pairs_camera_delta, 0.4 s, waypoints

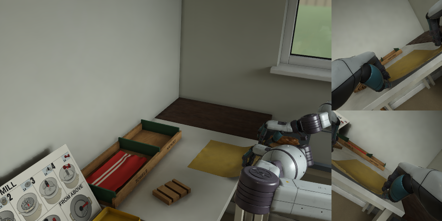R 478 160 1853, -46 71 53, -79 -60 11, 0, tips 21 45 154, 31 62 155, 5 62 155. L 372 249 1649, -42 68 60, 72 65 -24, 0, tips 21 -45 154, 29 -62 155, 6 -64 155. Base. Camera 1803, 1 -91 -41

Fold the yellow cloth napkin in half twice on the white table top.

R: position x=+4 y=-27 z=-15 rotation rx=-3.5 ry=+3.2 rz=-7.6 thumb thumb_x=+2 thumb_y=+19 thumb_z=-6 index index_x=-2 index_y=-12 index_z=-5 middle middle_x=+1 middle_y=-6 middle_z=-3 | L: position x=+5 y=-26 z=-15 rotation rx=-4.9 ry=+3.0 rz=-6.9 thumb thumb_x=+1 thumb_y=-18 thumb_z=-6 index index_x=+0 index_y=+11 index_z=-4 middle middle_x=+0 middle_y=+6 middle_z=-3 | base forward=+0 left=+0 turn_left=+0.0
